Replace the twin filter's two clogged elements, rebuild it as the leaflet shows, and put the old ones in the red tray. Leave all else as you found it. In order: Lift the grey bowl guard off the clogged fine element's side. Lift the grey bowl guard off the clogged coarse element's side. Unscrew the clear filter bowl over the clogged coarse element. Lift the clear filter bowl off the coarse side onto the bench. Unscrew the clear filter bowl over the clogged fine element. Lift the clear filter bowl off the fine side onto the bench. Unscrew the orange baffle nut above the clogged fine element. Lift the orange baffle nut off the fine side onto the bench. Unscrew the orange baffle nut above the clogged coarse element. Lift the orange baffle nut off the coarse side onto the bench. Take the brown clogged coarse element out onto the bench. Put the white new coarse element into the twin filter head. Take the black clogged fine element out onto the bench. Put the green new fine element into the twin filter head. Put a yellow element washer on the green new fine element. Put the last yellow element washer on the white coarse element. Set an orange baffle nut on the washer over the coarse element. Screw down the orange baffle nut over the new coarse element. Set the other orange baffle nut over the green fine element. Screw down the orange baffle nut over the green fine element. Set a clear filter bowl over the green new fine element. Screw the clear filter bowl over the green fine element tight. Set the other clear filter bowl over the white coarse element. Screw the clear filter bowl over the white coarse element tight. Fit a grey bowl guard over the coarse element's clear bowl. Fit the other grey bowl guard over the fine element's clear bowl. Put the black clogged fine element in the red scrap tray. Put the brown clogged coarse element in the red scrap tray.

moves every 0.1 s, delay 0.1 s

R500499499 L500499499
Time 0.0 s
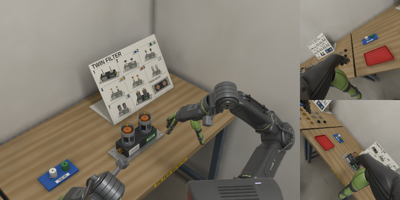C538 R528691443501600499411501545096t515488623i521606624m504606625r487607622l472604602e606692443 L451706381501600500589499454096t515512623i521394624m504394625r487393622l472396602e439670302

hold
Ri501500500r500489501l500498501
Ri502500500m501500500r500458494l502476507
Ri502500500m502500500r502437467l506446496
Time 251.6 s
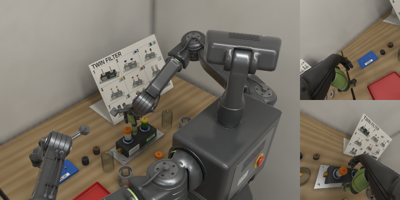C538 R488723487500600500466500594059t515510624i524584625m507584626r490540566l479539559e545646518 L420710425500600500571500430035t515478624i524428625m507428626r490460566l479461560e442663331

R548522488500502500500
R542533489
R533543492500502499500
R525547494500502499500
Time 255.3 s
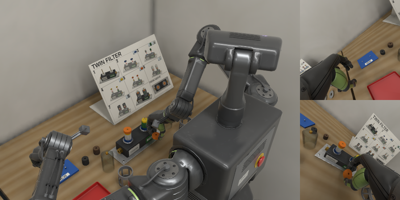C538 R506729489500600500427500568026t515525624i524566625m506566626r490543556l478541551e562642525 L420709425500600500571500430035t515478624i524428625m507428626r490460566l479461560e442663331

R492476517499483500500t501508498i499496499e542493509
R490481522500483500500e541501509
R487486525500482501500m500496499e535504506
R487494527500482500500t501510498i500495499e528510505
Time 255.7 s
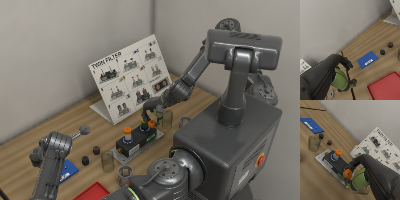C538 R501723497500600500414500550026t515525624i523566625m506566626r490543556l478541551e578641528 L420710425500600500571500430035t515478624i524428625m507428626r490460566l479461560e442663331

R486497527500483500500t501511498m500495499e520509504
R488503524500484500500m500494498
R491508519500486501500t501510498e507507502
R496507510500491501500t501509498m500495498e505508502
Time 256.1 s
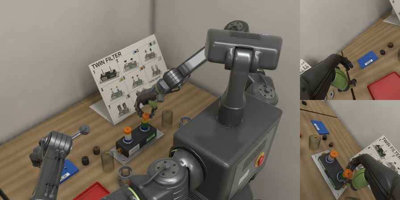C538 R496724507501600500404501529026t515525624i524566626m506566626r490543556l478541551e584644529 L420710425500600500571500430035t515478624i524428625m507428626r490460566l479461560e442663331

Rt501508498
R501498500t501507499i499496499m500496499
R501499500
hold
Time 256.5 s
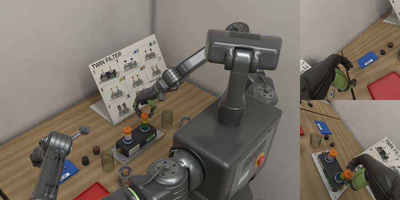C538 R495724508500600500403500526027t515524624i524566626m506566626r490543556l478541551e585645529 L420709425500600500571500430035t515478624i524428625m507428626r490460566l479461560e442663331

R501501500r500500501l500500501
R501503500t500507498i499497499m500497498
R501504500t500506499m500497499
R501503500r500499501l501499501
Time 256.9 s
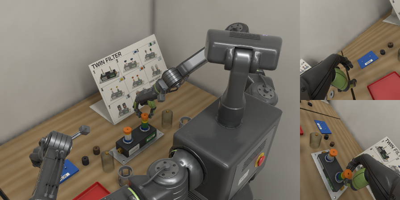C538 R495726508500600500403500526027t515524624i523566625m506566626r490543557l478542552e584646529 L420710425500600500571500430035t515478624i524428625m507428626r490460566l479461560e442663331

R501503500t501509498i500496499m500496499
R501503500t501511497i500495499m500495498
Rr500501499l500501499
Rt501510498i499495499
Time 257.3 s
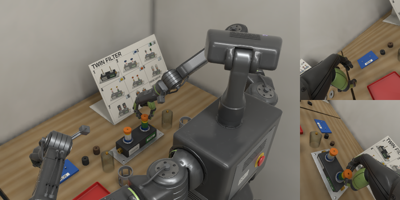C538 R495727509500600499403500526026t515525624i524566625m506566626r490542558l479541552e584647530 L420710425500600500571500430035t515478624i524428625m507428626r490460566l479461560e442663331

Rr500501498
Rt501512497i499494498m500494498
Rl500500499
R501502499t501511497m500495498
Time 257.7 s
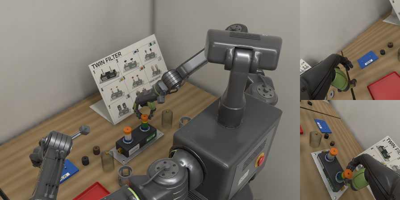C538 R495727509500600500403500526026t515525624i524566625m506566626r490543556l478542551e584647529 L420710425500600500571500430035t515478624i524428625m507428626r490460566l479461560e442663331

R501504499500504500500
R502504500500522500500t501513497m500494498
R502501500500542500500t501515497i499494499m500494498
R502501500500553500500e459508496
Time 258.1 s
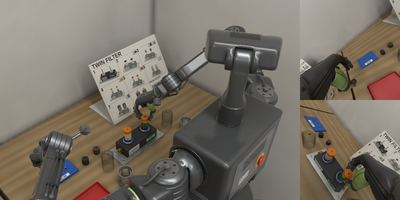C538 R495728508500600499416500554026t515525624i524566625m507566625r490543556l478542551e579651530 L420709425500600500571500430035t515478624i524428625m507428626r490460566l479461560e442663331

R501501501500556500500t502514497i498493498
R502501501500557499500t502513497
R502501500500557499500t502512497i499495498
R502501500500557499500i499495499m500495499e453511483
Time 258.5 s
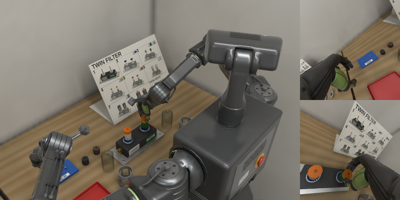C538 R495728508500600499482501598026t515525624i523565625m507565625r490543556l478542551e560654526 L419710425500600500571500430035t515478624i524428625m507428626r490460566l479461560e442663331

R502501499500557499500e455497479
R502501499500556499500t503515497m500494498e461487478
R502501499500557499500t503514497i499494499e465486477
R502501499500557500500t503513497e474494482
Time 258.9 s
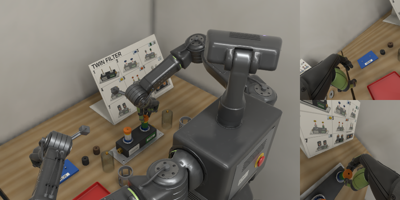C538 R495728508500600500561500579026t515525624i523566625m507566625r490543556l478542551e543650518 L420710425500600500571500430035t515478624i524428625m507428626r490460566l479461560e442663331

R501501500500557500500t502512497m499495498
R501501500499557500500t502511498i499494499
R501501499499557500500t502510498i499495499
R501501499499557500500
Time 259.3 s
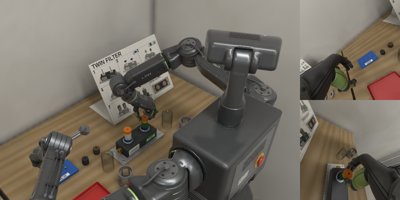C538 R495728508500600501600500509026t515525624i523566626m506566625r490543556l478542551e539655515 L420710425500600500571500430035t515478624i524428625m507428626r490460566l479461560e442663331

R501501499499557500500e508512506
R501501499499557501500m501496499
R501501500500557501500
R501501500499557501500
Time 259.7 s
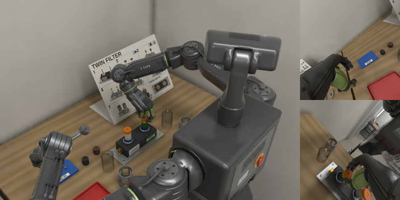C538 R495728508500600501566501425026t516525624i523566626m507566625r490543556l478542551e545659519 L420710425500600500571500430035t515478624i524428625m507428626r490460566l479461560e442663331

R501501500499557501500
R500501500499557501500t501509498
R500501500499557500500
R501501500499558501500
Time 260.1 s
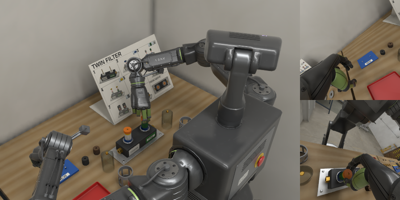C538 R495729508501600500489501401026t516524624i523566626m507566625r490543556l478542551e562660527 L420709425500600500571500430035t515478624i524428625m507428626r490460566l479461560e442663331

R501500500500554501500t501510498
R501500500499536501500t501511498
R501500500499515501500
hold
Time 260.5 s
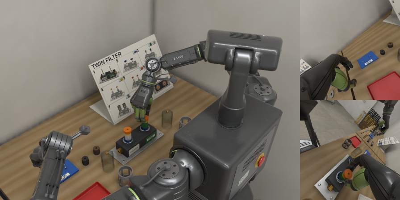C538 R495729508500600500449500414026t515525624i523566626m507566625r490543556l478542551e576657530 L420709425500600500571500430035t515478624i524428625m507428626r490460566l479461560e442663331

hold
R500500499500499500500t502508498i499496499m500497499
R501500499500496500500t501503500i500499500m500499500
R501501500500490501500t500499500i500501500m500501500
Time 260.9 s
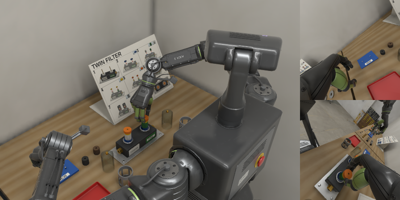C538 R495728508500600500453500412028t515524624i523566626m507566626r490543556l478542551e575658530 L420710425500600500571500430035t515478624i524428625m507428626r490460566l479461560e442663331

R501501500500483501500t500497500i500503500m500503500
R501501500500468500500t499496500i500505500m500505500
R501499500500454500500t499495500i500508500m500508500r500499502l500499501
R501499499500448500500t500498500i500505500m500505500r500498506l501498505
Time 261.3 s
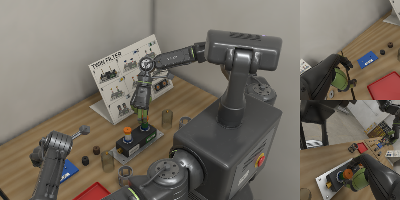C538 R495729508500600500503500400039t515519624i524573626m507573625r490542557l478541551e564661528 L420710426500600500571500430035t515478624i524428625m507428626r490460566l479461560e442663331

R501499499501447500500r500499505l501499504
R501499499501446500500t500501500r500499503l501499506
R502498500500446500500r500498503e460497480
R502499500500446499500m499500500r500498503l500499504
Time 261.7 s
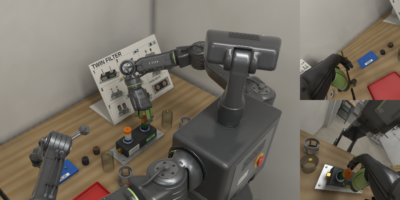C538 R495729508500600499573500431040t515519624i523574626m507574625r490540563l479539558e547661521 L420709425500600500571500430035t515478624i524428625m507428626r490460566l479461560e442663331

R501498500501447500500r500499503l500500502e472489482
R501499500501446500500e479482484
R502498500501446500500r500501501
R502498500501447500500r500501501
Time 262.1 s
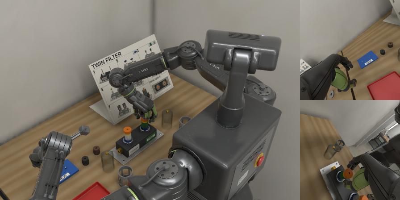C538 R495729508500600500600500494040t515519624i523574626m506574626r490540565l479539560e539655515 L419709425500600500571500430035t515478624i524428625m507428626r490460566l479461560e442662331

R502500500500448500500
R501499500500447500500e503482499
R502499500501447500500
R502499500501448500500
